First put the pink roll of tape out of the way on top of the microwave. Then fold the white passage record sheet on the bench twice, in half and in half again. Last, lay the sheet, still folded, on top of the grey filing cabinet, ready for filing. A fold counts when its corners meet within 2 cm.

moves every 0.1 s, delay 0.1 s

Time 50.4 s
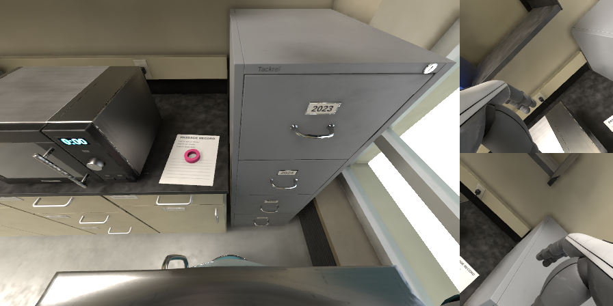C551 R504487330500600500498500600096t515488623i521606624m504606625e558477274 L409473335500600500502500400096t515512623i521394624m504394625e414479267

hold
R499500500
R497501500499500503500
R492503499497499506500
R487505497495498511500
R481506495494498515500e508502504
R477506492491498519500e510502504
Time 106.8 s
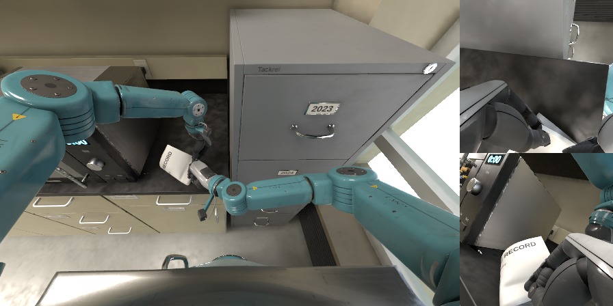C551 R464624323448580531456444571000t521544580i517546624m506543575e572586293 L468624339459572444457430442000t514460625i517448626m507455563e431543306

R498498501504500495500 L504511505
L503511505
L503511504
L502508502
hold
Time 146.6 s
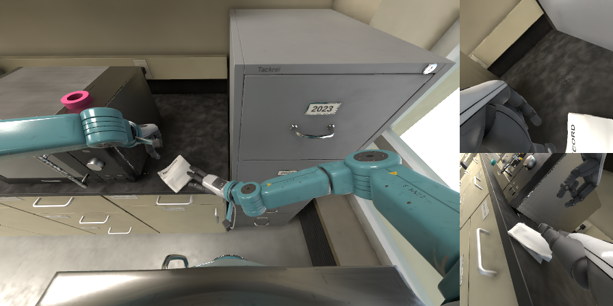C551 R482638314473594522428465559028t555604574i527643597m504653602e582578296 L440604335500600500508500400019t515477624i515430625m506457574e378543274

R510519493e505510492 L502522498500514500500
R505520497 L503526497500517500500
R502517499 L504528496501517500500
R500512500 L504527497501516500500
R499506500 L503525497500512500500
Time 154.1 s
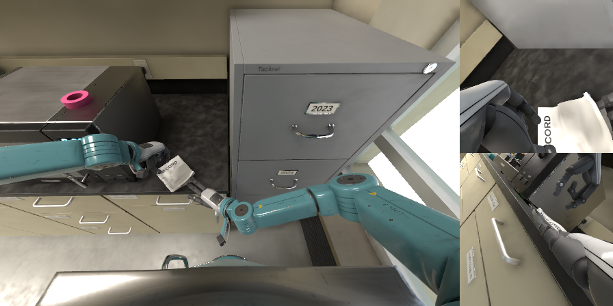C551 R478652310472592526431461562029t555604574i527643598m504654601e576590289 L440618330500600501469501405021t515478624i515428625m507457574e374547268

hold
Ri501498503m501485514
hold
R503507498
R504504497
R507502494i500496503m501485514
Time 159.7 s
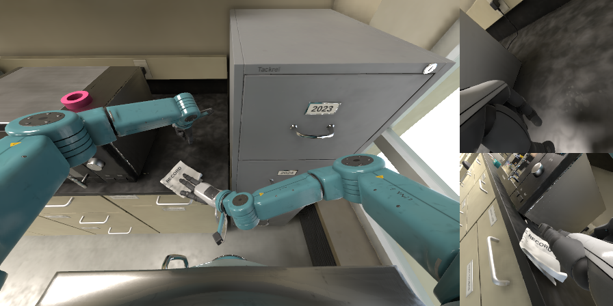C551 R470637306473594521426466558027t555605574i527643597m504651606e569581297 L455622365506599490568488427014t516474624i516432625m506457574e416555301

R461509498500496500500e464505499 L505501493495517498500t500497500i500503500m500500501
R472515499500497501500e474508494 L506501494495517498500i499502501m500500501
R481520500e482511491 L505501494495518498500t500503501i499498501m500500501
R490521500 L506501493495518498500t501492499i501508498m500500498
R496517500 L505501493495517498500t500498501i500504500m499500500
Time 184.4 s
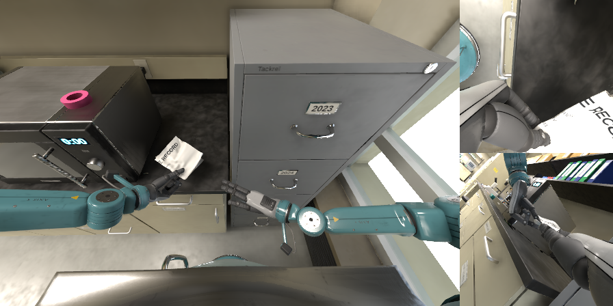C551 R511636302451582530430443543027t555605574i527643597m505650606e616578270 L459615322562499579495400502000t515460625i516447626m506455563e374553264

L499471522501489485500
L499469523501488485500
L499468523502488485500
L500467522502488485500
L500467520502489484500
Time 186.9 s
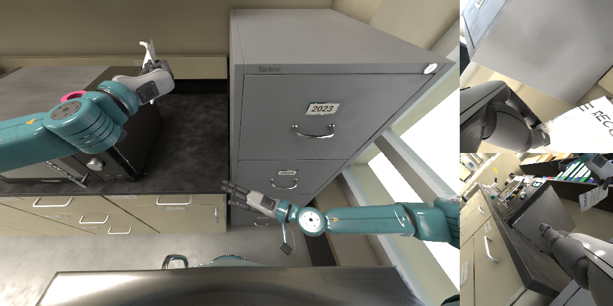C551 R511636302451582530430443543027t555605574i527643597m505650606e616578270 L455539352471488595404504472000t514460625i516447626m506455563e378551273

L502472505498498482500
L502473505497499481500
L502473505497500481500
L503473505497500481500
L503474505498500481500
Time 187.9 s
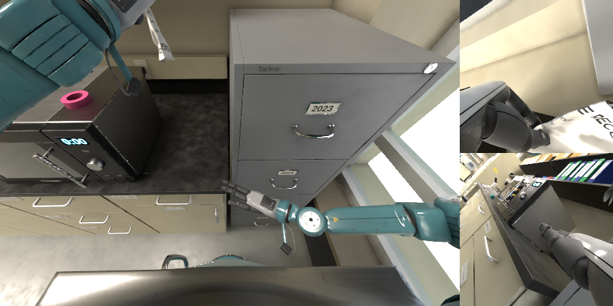C551 R511636302451582530430443543027t555605574i527643597m505650606e616578270 L458513357472520594429561466000t514460625i516447626m506455563e389547286

L507480504497500481500
L508481503497500481500
L510483502497500482500
L512485502497500482500
L521484503498500482500
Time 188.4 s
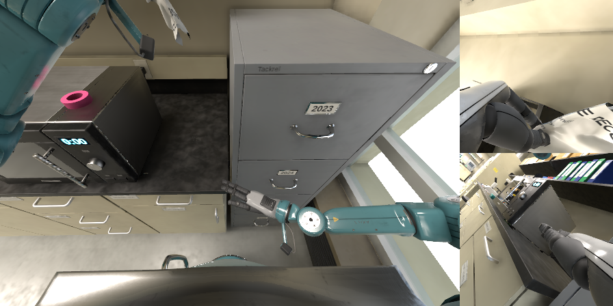C551 R511636302451582530430443543027t555605574i527643597m505650606e616578270 L463503359482534592453580462000t514460625i516447626m506455563e398545294

L531483502498500483500
L543489501497500485500e546491521
L551497499497500487500e549491518
L555503497498500489500e551494514
L555506497498500489500e552497510
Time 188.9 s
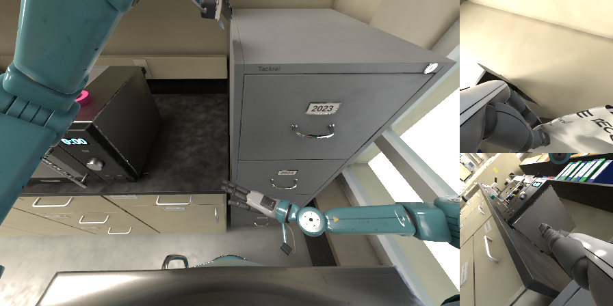C551 R511636302451582530430443542027t555605574i527643597m505650606e616578270 L487499359493543590479588457000t514460625i516447626m506455563e425541305

L554507497498500489500
L554508497498500489500
L551511496499500489500e545501500
L545515495499501490500e533494498
L533523494499501494500e514492499
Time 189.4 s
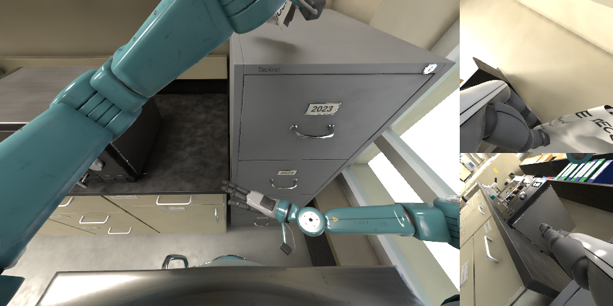C551 R511636302451582530430443543027t555605574i527643597m505650606e616578270 L512503357501546589495589454000t514460625i516447626m506455563e446541307

L520530493e502493500
L510531495e495497501
L505528497e495498500
L502525498e495500500
L500523499e494504501
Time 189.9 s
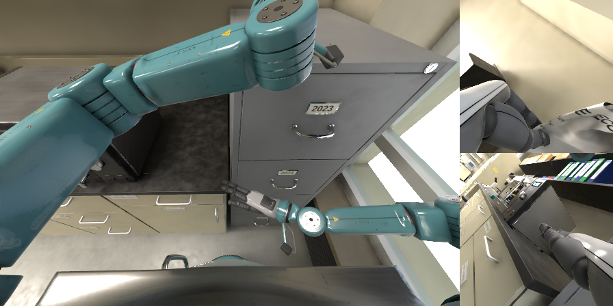C551 R511636302451582530430443542027t555605574i527643597m505650606e616578270 L521518355503546588498589454000t514460625i516447626m506455563e449539307

L499520500e496507501
L500514501
L500507500
hold
hold
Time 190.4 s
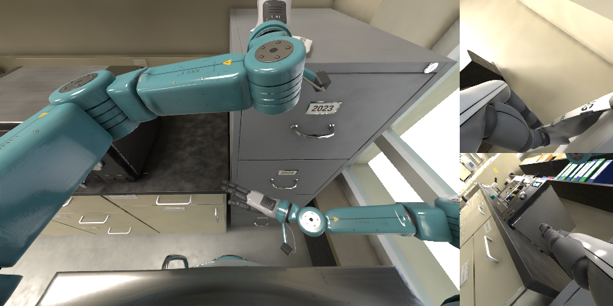C551 R511636302451582530430443543027t555605574i527643597m505650606e616577270 L521525355503547588498588453000t514460625i516447626m506455563e447541307

hold
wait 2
Lt502482493i503518493m500500501
Lt502492497i502508497m500501505
Lt501504499i499496499m500501509
Lt499508499i496491499m500499508
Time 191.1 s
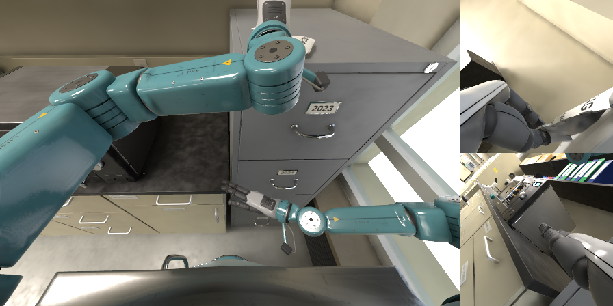C551 R511636302451582530430443543027t555605574i527643597m505650606e616577270 L521525355503547588498588453000t516460625i521447626m506455564e447541307

Lt500510499i497490499m500500506
Li498492500m500500504
Lt500503500i499497500
Li499500500
L500500498
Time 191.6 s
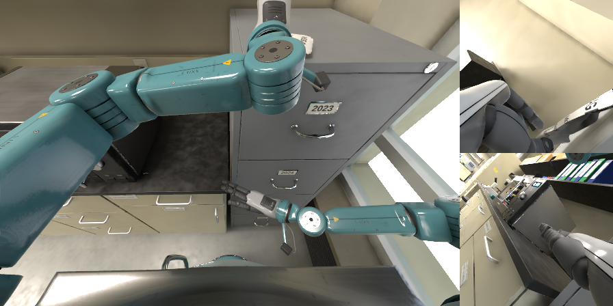C551 R511636302451582530430443543027t555605574i527643597m505650606e616577270 L521525355503547588498588453008t515470624i516437625m507456574e447541307

L500500493
L500501486t500502500i500498500
L499501477
L499499470t500503500i500496500e506496499
L499496466e506485499
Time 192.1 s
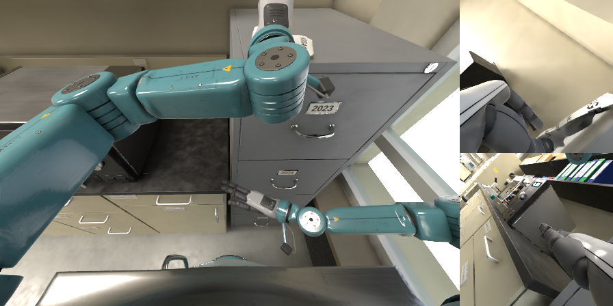C551 R511636302451582530430443543027t555605574i527643597m505650606e616577270 L520525347504547588498588453010t515471624i515436625m507456574e448541307

L505494468499500500500t500503500i500496500e513474497
L515492474498499500500i500498500e521469495
Re499501500 L524491479498500500500e525457490
L532491482497500500500t500502500i500499500e530447483
L539490483496499500500e536450477
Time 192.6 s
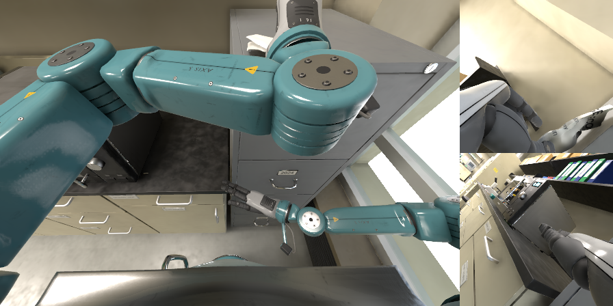C551 R511636302451582530430443543027t555605574i527643597m505650606e616578270 L526522334504548588498588452014t515474624i515433625m507456574e455527305

L541491485i500498500e538464475
L537492487497500501500e534473475
L527494491497501500500e523480480
L517496494e514488487
L509498497e507494493
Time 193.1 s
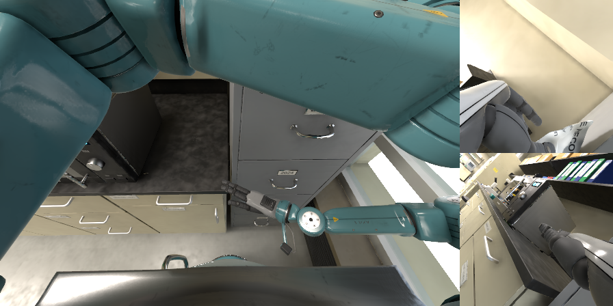C551 R511636302451582530430443543027t555605574i527643597m505650606e616578270 L544518326502553585499585447017t515475624i516431625m507456574e473509292

Le503499498
hold
hold
hold
L499500504
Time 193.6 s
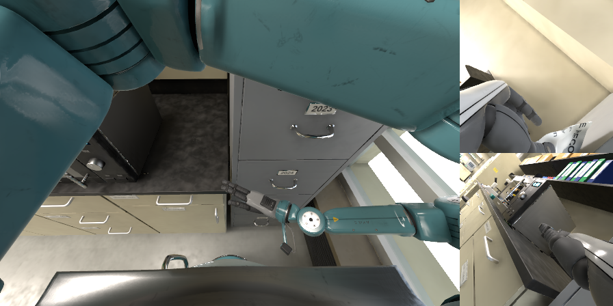C551 R511636302451582530430443543027t555605574i527643597m505650606e616578270 L547518326503553585498585447017t515475624i516431625m507456574e475508291

L499500508e497495499
L498500512e496493498
L498499512i499501500e496494499
L498500512t500496500i500503500e496498501
L498501510t500498500i500501500
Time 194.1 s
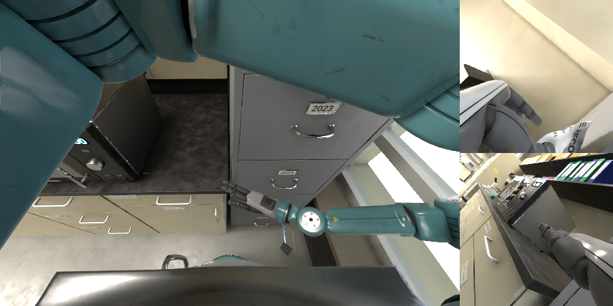C551 R511636302451582530430443543027t555605574i527643597m505650606e616578270 L546518330503553585498585447017t515475624i515431625m507456574e473506291

L499503506i500501500
L500503503t500495499i500505499m500501499
L500504501t500496500i500504500m500501500
L500505501
L500505501t500498501i500502501
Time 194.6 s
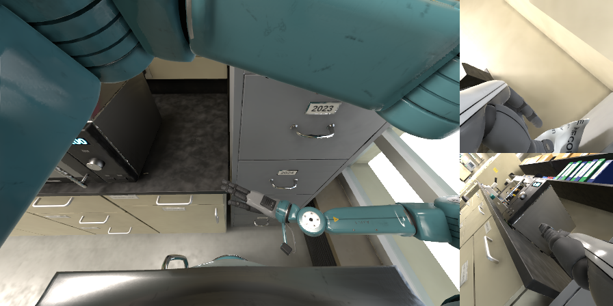C551 R511636302451582530430443543027t555605574i527643597m505650606e616578270 L546519333503553585498585447009t515470624i515435625m507457574e472506292

L500504501t500497500i500503500
Lt500500499i500501500
L500501500t500495499i500506499m500500499
Lt500499500i500502500m500499500
Lt499498501i500504500
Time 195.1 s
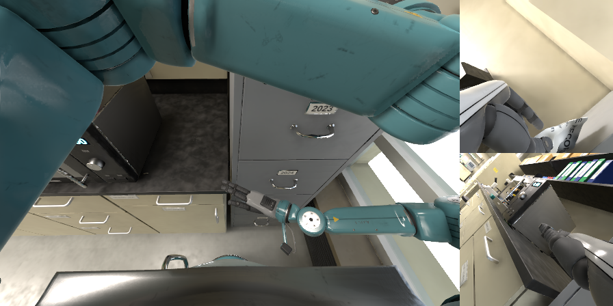C551 R511636302451582530430443543027t555605574i527643597m505650606e616578270 L546521333503553585498585447003t515467624i516439625m507457574e472507292

Lt500498501i501503501
Lt500497500i501504500
Lt500495500i500505500
Lt500495500i500506500
Lt500495500
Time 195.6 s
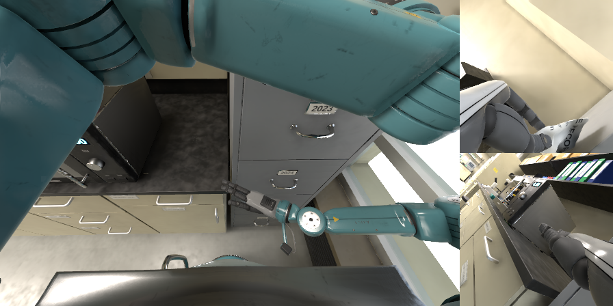C551 R511636302451582530430443543027t555605574i527643597m505650606e616578270 L546521333503553585498585447000t515464624i516444626m507456574e472507292

Lt500495500i501507499
Lt500493500i501507498
Lt500492499
Lt500495498
Lt501489496i502512496m500500498
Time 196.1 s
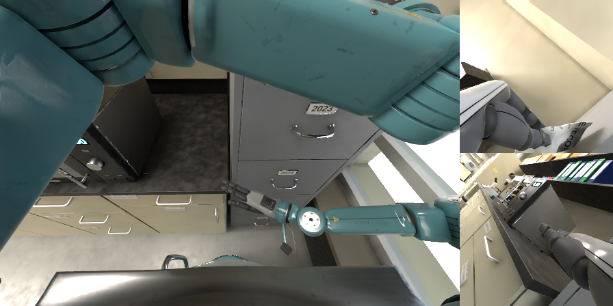C551 R511636302451582530430443543027t555605574i527643597m505650606e616578270 L546521333503553585498585447000t515460626i516446626m507456574e472507292

Lt502484493i503518493m500500497
Lt502482493i503519493m500500497
Lm500500497
Lm500500497
Lt500481493m500500497
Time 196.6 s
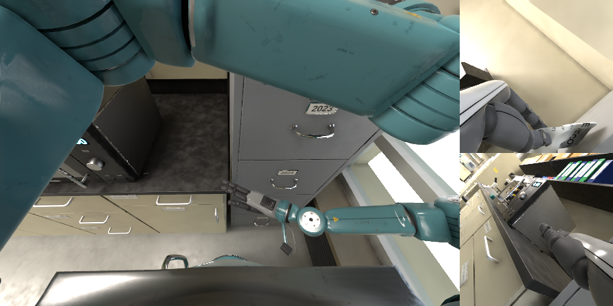C551 R511636302451582530430443543027t555605574i527643597m505650606e616578270 L546521333503553585498585447000t517461625i521448626m507456571e472507292

Lm500500497
Lm500500497
Lm500500497
Lm500500497
Lm500500497
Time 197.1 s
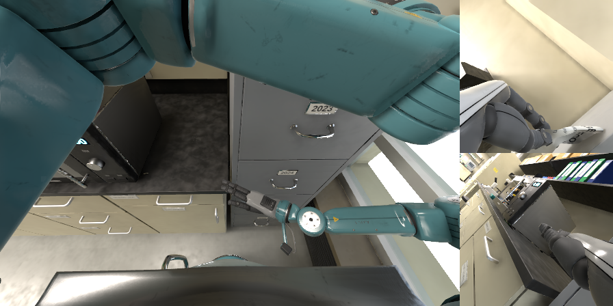C551 R511636302451582530430443543027t555605574i527643597m505650606e616578270 L546521333503553585498585447000t517461625i523449626m507456566e472507292

L499497502m500499498
L497493505
L493490510m500499499
L489488515
L485492521500502500500
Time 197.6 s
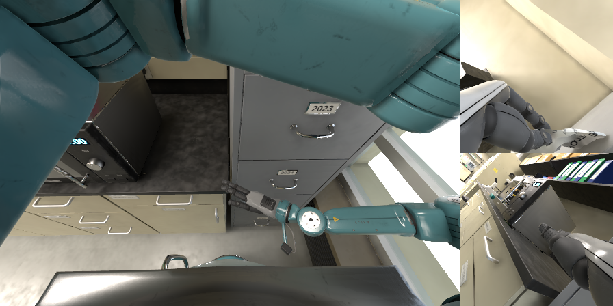C551 R511636302451582530430443543027t555605574i527643597m505650606e616578270 L544518336503553585498585447000t517461625i523449626m507455563e470506292

L483497525500505500500e473497509
L481500527500506500500
L481501527500505500500
L483503526500505500500e472511512
L485504523500505500500e474517513
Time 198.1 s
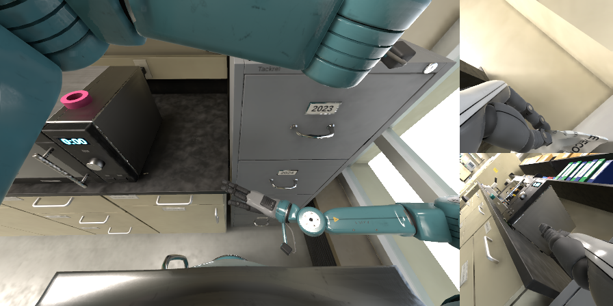C551 R511636302451582530430443543027t555605574i527643597m505650606e616578270 L535516350510553584494585447000t517461625i523449626m507455563e454507298

L489508516
L493511509500501500500
L498512503
L500510500i497516493
L500506500t499487495i496511495m500501503
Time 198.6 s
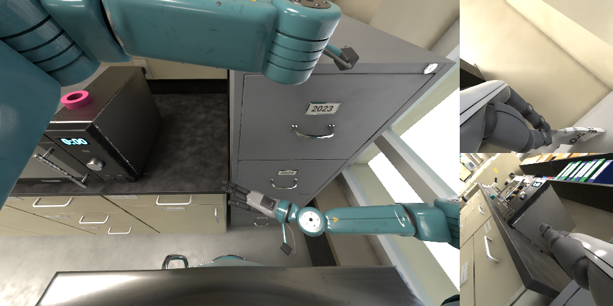C551 R511636302451582530430443543027t555605574i527643597m505650606e616578270 L531521356513553584492585447000t517461625i523449626m507455563e449512301

Lt499498498i496500499m500502507
L500500500t501506499i497492499m500501507
Lt502507499i498491499m500501508
Lt502508500i498490499m499500506
Lt500504500i499495500m500501503
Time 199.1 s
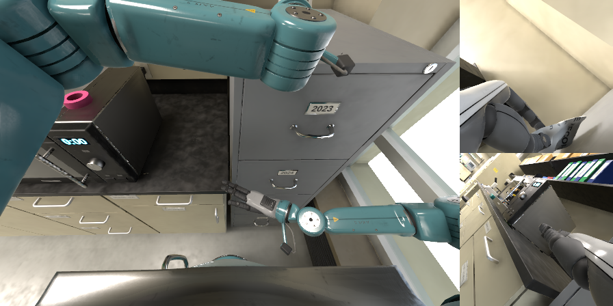C551 R511636302451582530430443543027t555605574i527643597m505650606e616578270 L531522356513553584492585447000t515464624i516443625m507456570e449513302

Lm500500502
Li500500501
L500500501499501500500t500499500
L500501501497502501500t500500501
L500501502493503502500
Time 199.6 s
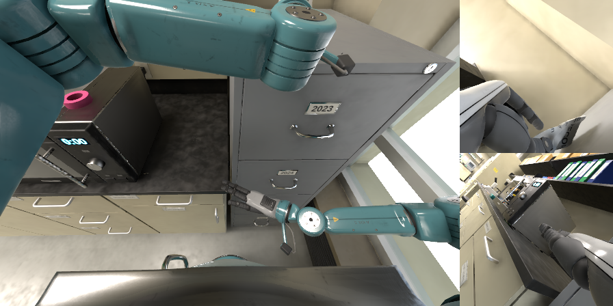C551 R511636302451582530430443543027t555605574i527643597m505650606e616578270 L531522356514554583491584446006t515468624i515438626m507457574e448513302

L500502504490504502500t500501500i500499500
L500502505487506502500
L501503506485507503500t500501500
L501503506484507504500e495494498
L501504505484506505500t500502500i499499500
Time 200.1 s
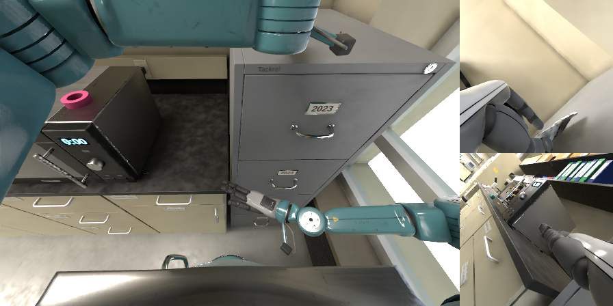C551 R511636302451582530430443543027t555605574i527643597m505650606e616578270 L532525358518572567482570431007t515469624i516437626m507457574e445512302

L501503503484506506500
L501503503484506506500i500498500
L502503503484506506500
L502504503484506506500t500501500i500498500
L502504503484506506500e512494496
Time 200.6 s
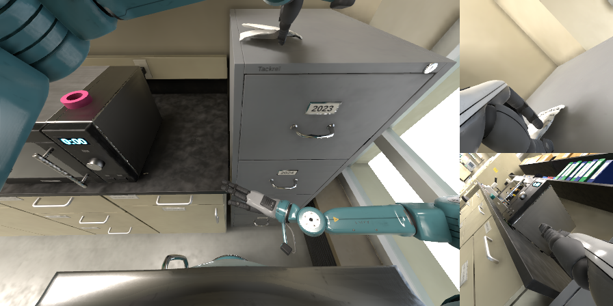C551 R511636302451582530430443543027t555605574i527643597m505650606e616578270 L532527358515590541467544416010t515471624i515436626m507457575e448511301

L501504503484506506500e514490494
L501503503487505505500e515489493
L501502502489504504500
L501501501493503503500
L501501501495502502500
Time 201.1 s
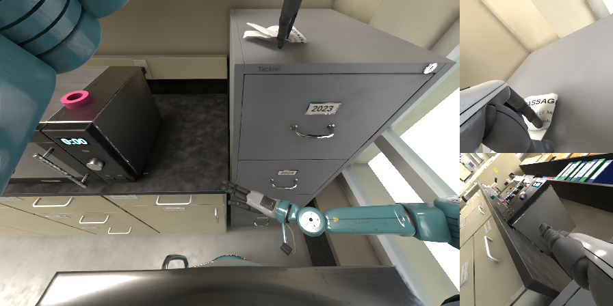C551 R511636302451582530430443543027t555605574i527643597m505650606e616578270 L532529359509598517456519412011t515472624i515435626m507457575e455508298

hold
L500501500t501502500i500498500
L499501499t501503500i500496500
L499500499499500500500t500502500i500497500
L499500498499500501500t500505500i500495500
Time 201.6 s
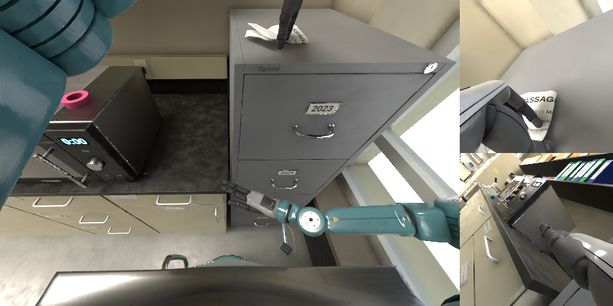C551 R511636302451582530430443543027t555605574i527643597m505650606e616578270 L532529359508599514455516412013t515473624i515433626m507457575e456508298

L499500497499500501500t500502500i500499500
L498500497498499501500t500506500i500495500
L498500497t500502500i500499500
L499500497499500501500t500507500i500493500
L499500497499500501500t500502500i500499500
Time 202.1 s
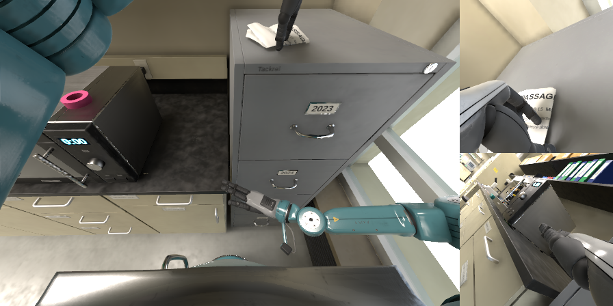C551 R511636302451582530430443543027t555605574i527643597m505650606e616578270 L532529357506599511455513411021t515478624i515428626m507457575e456507298

L499500497498500501500t500506500i500494500
L499500497t500501500i500499500
L498499498499500500500t500507500i500494500
L498499498499500500500t500501500i500499500
L499500497498500501500t500507500i500494500
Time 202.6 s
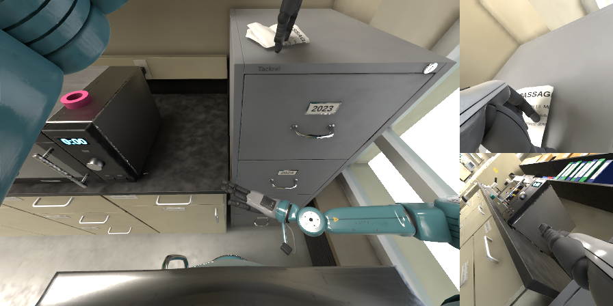C551 R511636302451582530430443543027t555605574i527643597m505650606e616578270 L531529356505599509455510411028t515483624i515423626m507457575e456507298

L499500497t500506500i500494500
Lt500506500e499496498
hold
L500495500
L500490500e504492495
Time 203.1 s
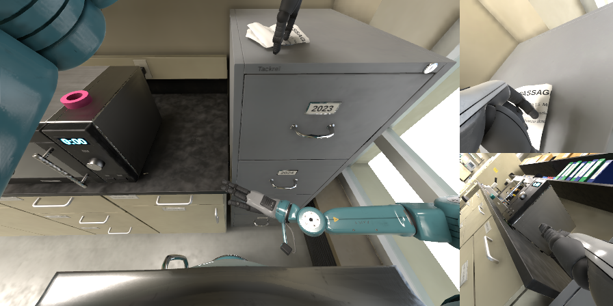C551 R511636302451582530430443543027t555605574i527643597m505650606e616578270 L530529355504600507455509411040t515491624i515416626m507457575e456506297

L499481498e506486491
L497474495e505485490
L494472490503500499500
L491474485505499498500
L491481486504499498500
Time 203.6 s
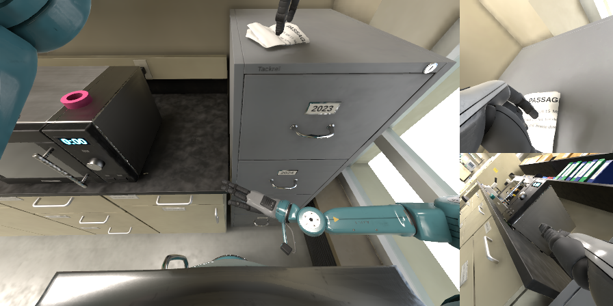C551 R511636302451582530430443543027t555605574i527643597m505650606e616578270 L529519353505599509455510411040t515491624i515415626m507457575e456500293

L494488490502499498500
L498495496
hold
hold
L495500499500502500500
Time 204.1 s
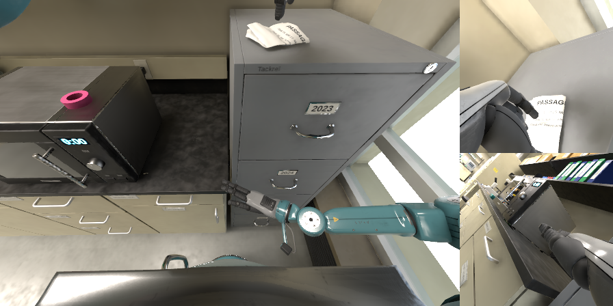C551 R511636302451582530430443543027t555605574i527643597m505650606e616578270 L527513348507599513457515411040t515491624i515415626m507457575e451496292

L488500497500504500500
L476500496500507500500
L466499494500511500500
L456499491499514501500e450507502
L450499490499516501500e447510499
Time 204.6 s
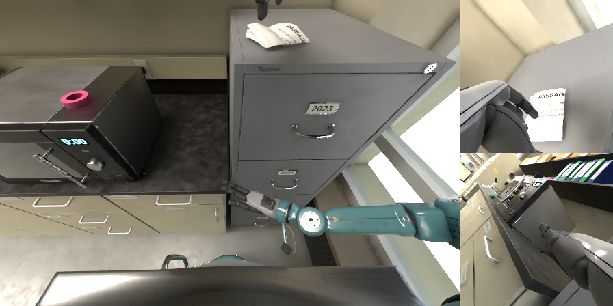C551 R511636302451582530430443543027t555605574i527643597m505650606e616578270 L518513347508599513448515416040t515491624i515415626m507457575e439498294

L453500490499515500500e452513498
L460500492499513500500
L473500495499509501500
L484500497499506501500
L493500498
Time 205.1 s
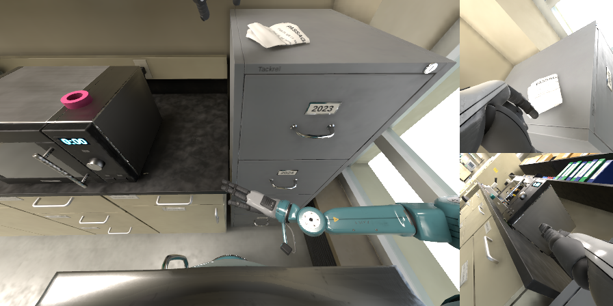C551 R511636302451582530430443543027t555605574i527643597m505650606e616578270 L495513342511599510429515431040t515491624i515415626m507457575e416504293

hold
hold
hold
hold
L500500500
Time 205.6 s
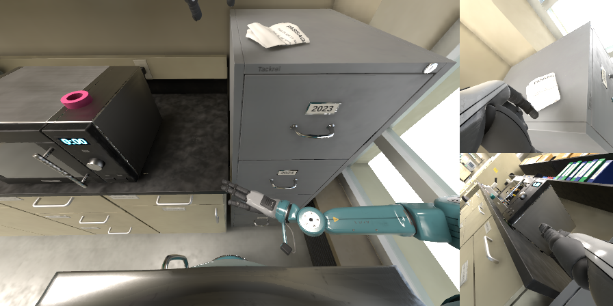C551 R511636302451582530430443543027t555605574i527643597m505650606e616578270 L494513342510599509428514432040t515491624i515415626m507457575e415504293

hold
hold
hold
hold
